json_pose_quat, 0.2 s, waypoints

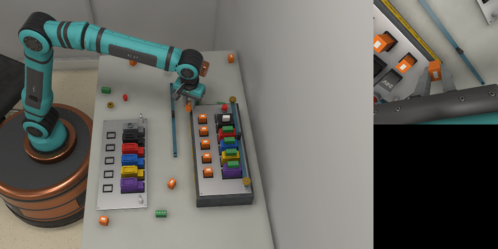R 732 -277 128, 0 0 -100, -83 55 0, 21. Camera 549 -1245 1338, 10 58 -81, 98 -17 0
{"arm": {"position": [0.732, -0.277, 0.128], "rotation": [0.001, -0.473, 0.881, 0.001], "gripper": 0.021}}

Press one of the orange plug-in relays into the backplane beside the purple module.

{"arm": {"position": [0.674, -0.318, 0.126], "rotation": [0.001, -0.391, 0.920, 0.002], "gripper": 0.000}}
